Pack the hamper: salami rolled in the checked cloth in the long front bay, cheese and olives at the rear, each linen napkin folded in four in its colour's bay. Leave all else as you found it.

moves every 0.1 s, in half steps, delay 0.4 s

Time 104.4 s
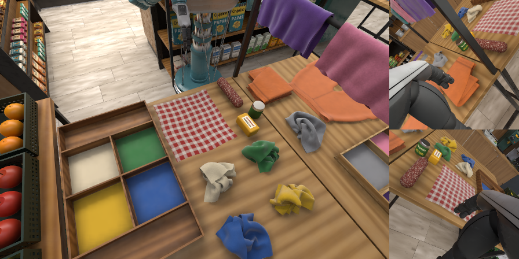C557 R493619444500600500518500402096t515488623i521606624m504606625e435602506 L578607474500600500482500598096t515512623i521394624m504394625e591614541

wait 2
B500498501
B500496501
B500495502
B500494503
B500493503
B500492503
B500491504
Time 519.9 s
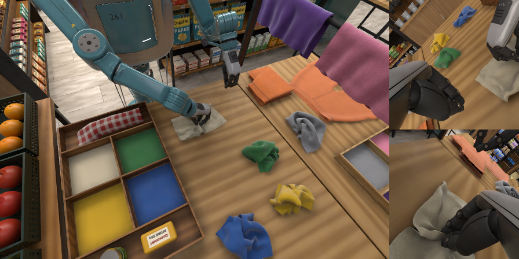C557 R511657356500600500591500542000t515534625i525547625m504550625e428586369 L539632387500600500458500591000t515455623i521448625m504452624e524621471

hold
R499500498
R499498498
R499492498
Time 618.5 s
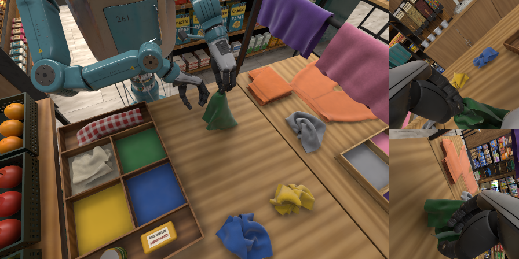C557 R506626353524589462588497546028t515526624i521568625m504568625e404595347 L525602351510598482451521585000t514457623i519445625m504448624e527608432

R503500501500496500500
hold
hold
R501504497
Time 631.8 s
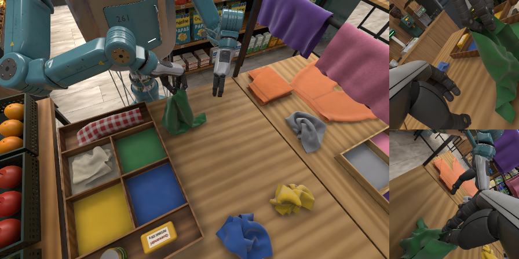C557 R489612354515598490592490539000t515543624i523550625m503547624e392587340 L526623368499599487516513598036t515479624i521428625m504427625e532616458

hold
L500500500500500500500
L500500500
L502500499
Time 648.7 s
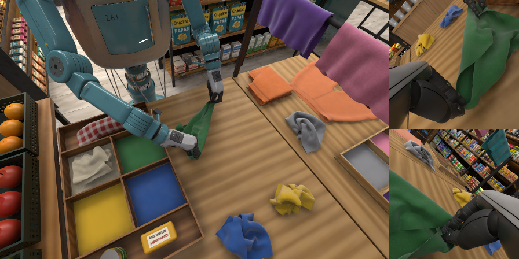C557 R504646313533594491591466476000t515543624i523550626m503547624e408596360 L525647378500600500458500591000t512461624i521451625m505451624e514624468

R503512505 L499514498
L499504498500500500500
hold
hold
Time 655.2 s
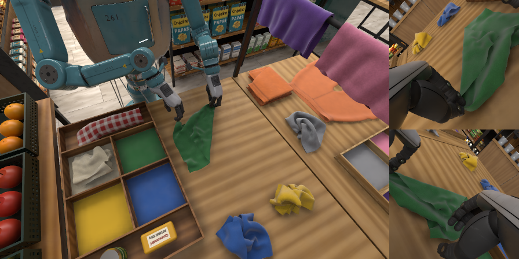C557 R485642355500600501571500430030t515525624i521569625m504570625e395606363 L525652377500600500458500591000t512460624i521452625m505451624e512625469

hold
hold
hold
R502506499
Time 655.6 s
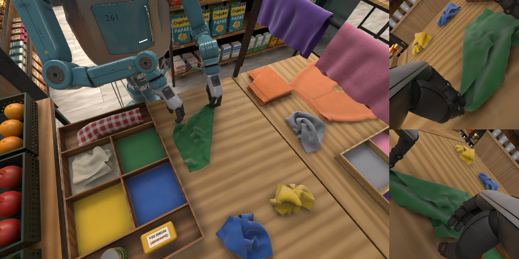C557 R485645355500600500568500426032t515524624i521570625m504571625e396607364 L525652377500600500458500591000t512460624i521452625m505451624e512625469

R502512499
R502518499
R504520498e500500500
R504524498
R503524496
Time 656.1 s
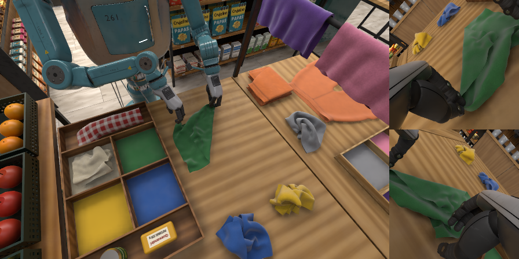C557 R485646355500600500568500426034t515523624i521571625m504571626e396607364 L525652377500600500458500591000t512460624i521452625m505451624e512625469

R504524498
R504522498
R504520498498498501500
R502514499
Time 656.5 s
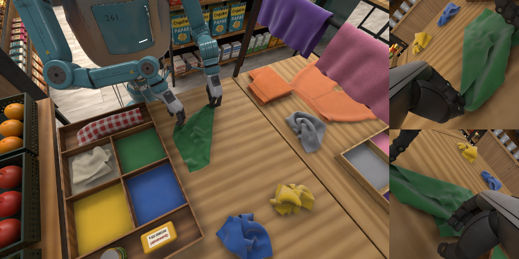C557 R486651354500600500568500426034t515523624i521571625m504571626e396607365 L525652377500600500458500591000t512460624i521452625m505451624e512625469

R502506499500500500500
hold
R500500500
hold
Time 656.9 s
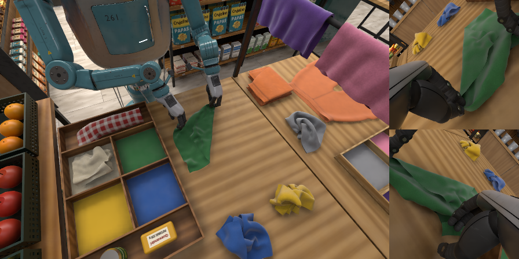C557 R487655354500600500568500427034t515523624i521571625m504571626e397608366 L525652377500600500458500591000t512460624i521452625m505451624e512625469

hold
R500502500
R500504500
R500504500
hold
R500502500
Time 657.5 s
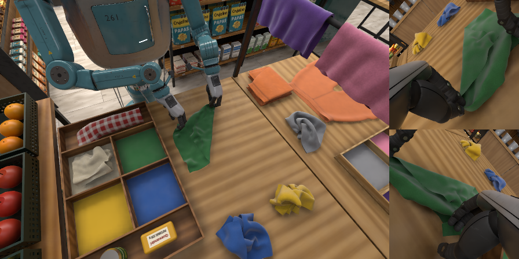C557 R487655354500600500568500427034t515523624i521571625m504571626e397608366 L525652377500600500458500591000t512460624i521452625m505451624e512625469

R500504500
R500504500
R500504500
hold
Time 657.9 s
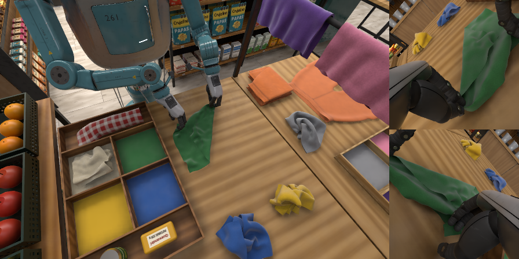C557 R487656354500600500568500427034t515523624i521571625m504571626e397609366 L525652377500600500458500591000t512460624i521452625m505451624e512625469

R500502500
R500504500
hold
R500504500
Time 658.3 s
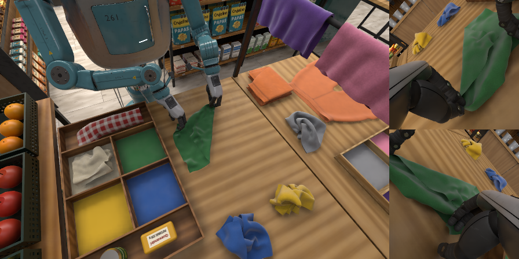C557 R487656354500600500568500427034t515523624i521571625m504571626e397609367 L525652377500600500458500591000t512460624i521452625m505451624e512625469

Ri500501501
Rm500501500
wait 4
R497506499i500502500
hold
L500500500
R500506500
Ri500503500
Ri501503501
R497508499
hold
R498508501
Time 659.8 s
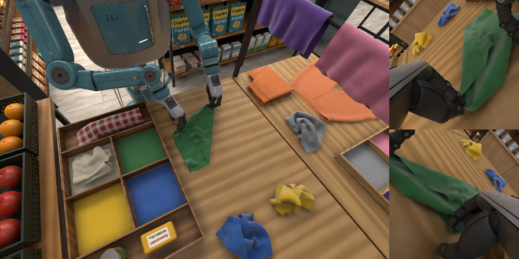C557 R487657354500600499568499427034t515523624i521571625m504571625e396609367 L525652377500600500458500591000t512460624i521452625m505451624e512625469

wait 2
Rt500503500i500497500m500496500
Rt500504500i500495500m500495500
R498506501m500495500
Rt500503500i500495500m500495500
Rt500503500i500495500m500495500
Rt500503500i500495500m500495500
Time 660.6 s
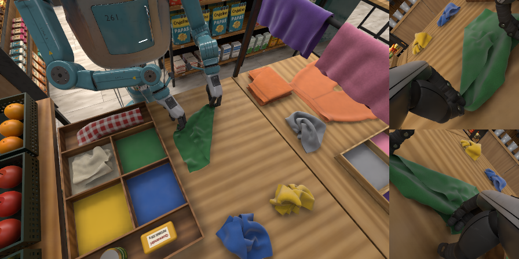C557 R487657354501600499568499427031t515524624i521570625m504569625e396609367 L525652377500600500458500591000t512460624i521452625m505451624e512625469

Rt500503500i500495500m500495500
Rt500503500i500495500m500495500
Rt499503500i500495500m500495500
Rt499504500i500495500m500495500
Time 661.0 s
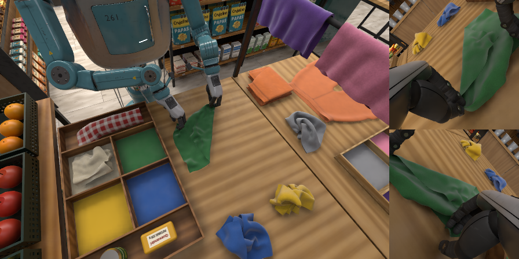C557 R487657354501600499568499427022t516527624i521565625m504564625e396609367 L525652377500600500458500591000t512460624i521452625m505451624e512625469

Rt500504500i500495500m500495500
Rt500504500i500495500m500494500
Rt500504500i500495500m500494500
Rt500504500i500495499m500494499
